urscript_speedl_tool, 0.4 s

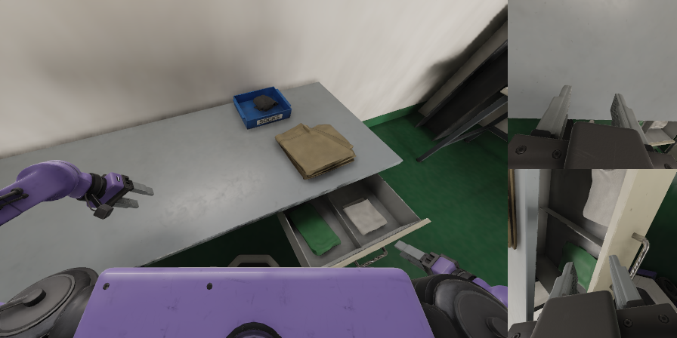R 510 636 78, -29 69 66, 62 66 -41, 44. L -363 509 217, 32 93 20, 78 -37 50, 55. Base. Head 0 57. Camera 1454, 0 84 54, 100 0 0

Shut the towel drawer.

speedl(in_tool([-0.061, 0.052, -0.002, 0.33, 0.18, 0.46]), a=5) # right
rq_move(135) # right
speedl(in_tool([0.000, 0.000, 0.000, 0.00, 0.00, 0.00]), a=5) # left
rq_move(107) # left
set_base([0.000, 0.000, 0.000])
set_head([0.00, 0.00])
